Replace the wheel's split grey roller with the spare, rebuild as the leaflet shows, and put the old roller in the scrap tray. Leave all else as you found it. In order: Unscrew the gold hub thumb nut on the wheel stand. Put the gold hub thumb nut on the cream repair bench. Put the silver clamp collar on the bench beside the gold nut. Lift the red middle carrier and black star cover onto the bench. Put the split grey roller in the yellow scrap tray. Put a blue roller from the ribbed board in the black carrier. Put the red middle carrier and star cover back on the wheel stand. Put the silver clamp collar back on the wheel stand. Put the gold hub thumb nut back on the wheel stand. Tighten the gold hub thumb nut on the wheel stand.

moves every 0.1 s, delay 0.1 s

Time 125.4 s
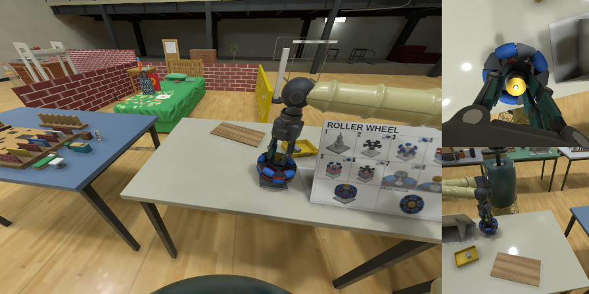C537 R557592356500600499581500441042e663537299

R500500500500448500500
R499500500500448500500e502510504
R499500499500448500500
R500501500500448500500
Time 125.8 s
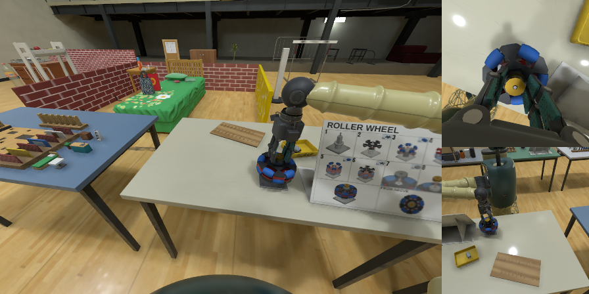C537 R557592356500600500599500515042e663542301

R500500500500454500500e502509502
R499499500500474500500
R500500500500498500482
R500500500500525500500
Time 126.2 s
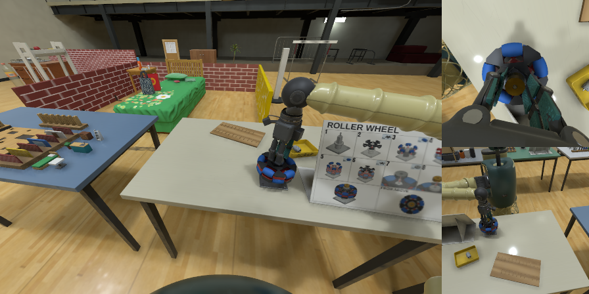C537 R557592356500600500572500569042e664545302

R499499499500544500500e500493497
R500499500500552500500
R500499500500553500500
R500499500500552500500e499493497
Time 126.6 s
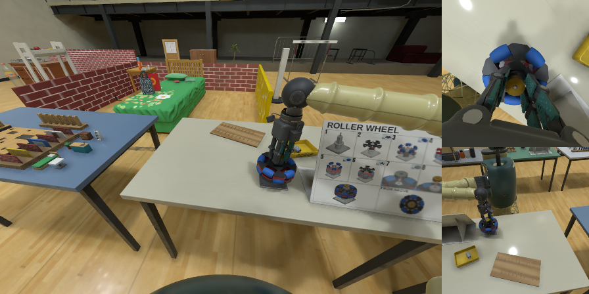C537 R557592356500600500597500523033e663542300

R499499500500552500500
R499499500500552500500
R499500500500552500500e498491497
R499499500500552500500
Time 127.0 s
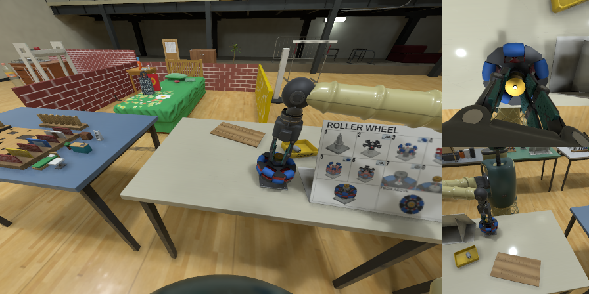C537 R557592356500600500585500447032e663538299

R498499500500553500500e498491497
R498499500500553500500
R498499500500552500500e497489497
R498499500500552500500
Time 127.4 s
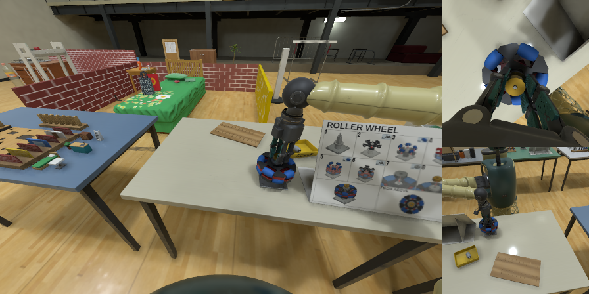C537 R557592356500600500523500403032e662534297

R498499501500552500500e497489497
R498499501500553500500
R498499501500552500500e496489497
R498499502500552500500
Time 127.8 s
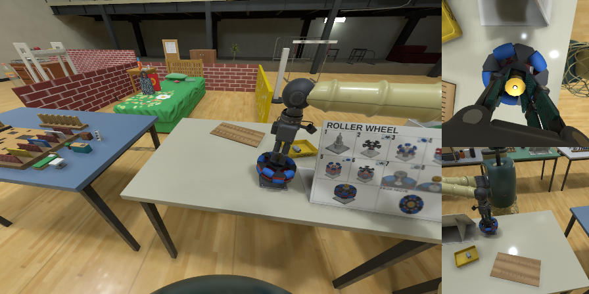C537 R557593356500600500448500415032e661529295

R498500502500553500500e495488497
R498500502500553500500
R499500502500553500500e495487495
R499500502500549500500
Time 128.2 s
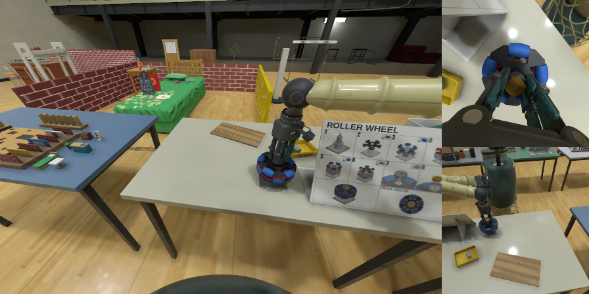C537 R557592356500600500403500476032e659524294

R499500502501537500500
R499499502501525500500e498493498
R499499502500520500500
R499499502500519500500
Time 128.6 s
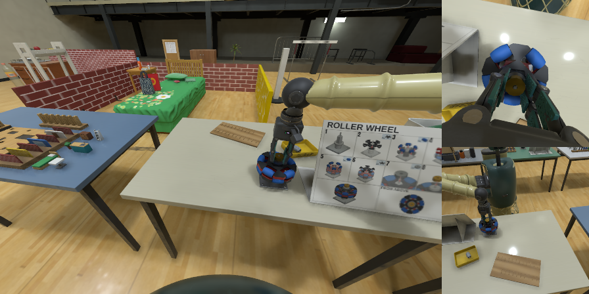C537 R557592356500600500405500530033e658520292

R500500500500493500500
hold
hold
hold
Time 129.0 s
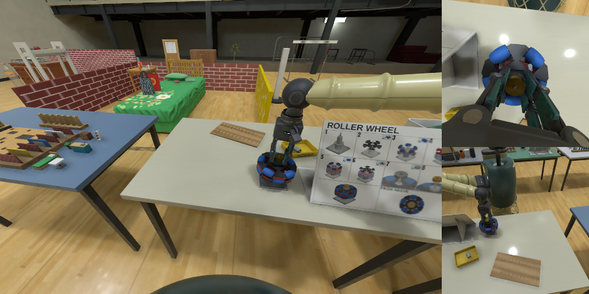C537 R557593356500600500405500532033e658519291

hold
R500500501500499500527
hold
hold
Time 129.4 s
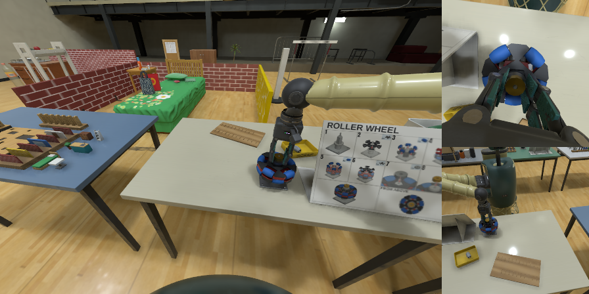C537 R557593356500600499405500531045e658519291

hold
R499494499e501501499
R499484500e500498497
R499472498e499493493
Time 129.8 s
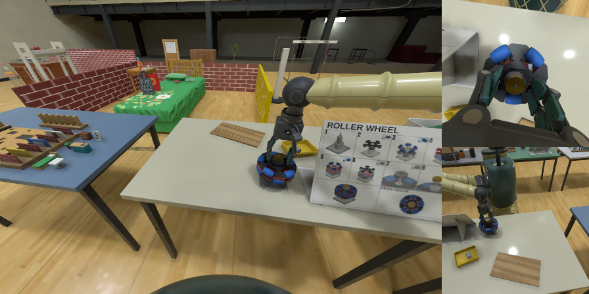C537 R557591356500600499405500531060e658519291

R498461492e499489489
R499457483e502488484
R500459474e505490479
R501463470e506492478
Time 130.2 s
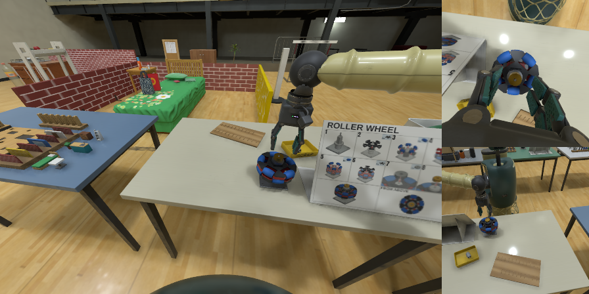C537 R557575351500600500405500531060e658515287

R500467471e505494480
R500474477e503495485
R500482484e502496490
R500490491e501497495
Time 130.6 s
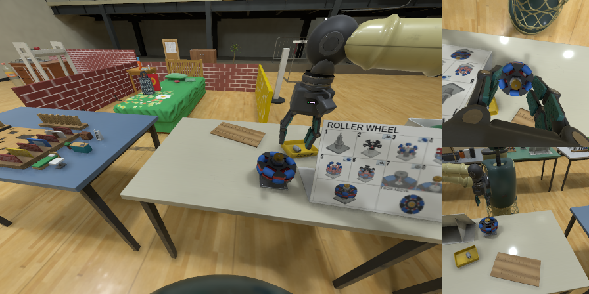C537 R558561340500600500405499531060e660512278

hold
hold
hold
hold
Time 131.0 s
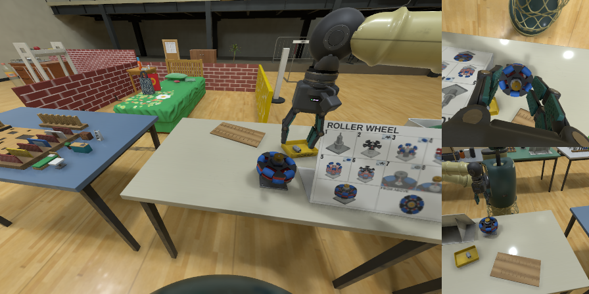C537 R558560338500600500405500531060e661512277

hold
hold
hold
hold
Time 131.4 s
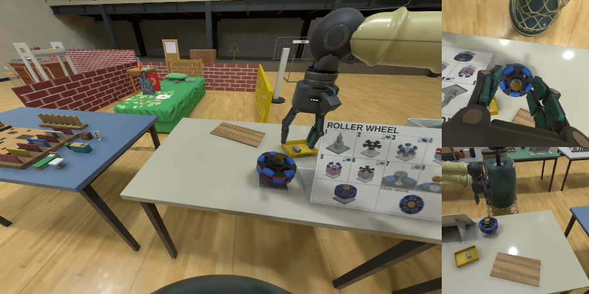C537 R558560338500600500405500531060e661512277

hold
hold
hold
hold
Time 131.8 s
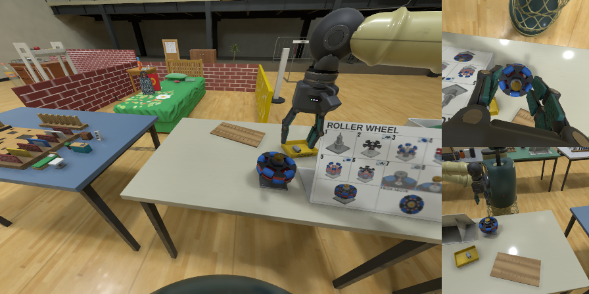C537 R558560339500600500405500531060e661512277

done
